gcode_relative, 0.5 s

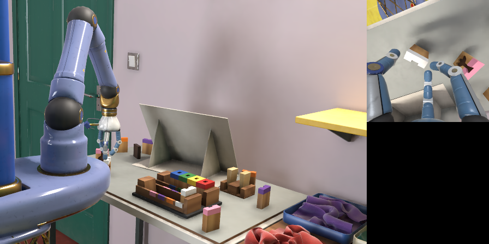R 386 200 98, -3 -3 -100, 73 68 -4, 49, tips 0 -70 147, 12 7 147, -11 7 147. Base. Camera -635 -1109 574, 73 65 -20, 68 -74 6

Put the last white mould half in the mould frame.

G91 G1 X-2.3 Y-1.8 Z-16.5 A0.7 B0.1 C0.0 S48.9
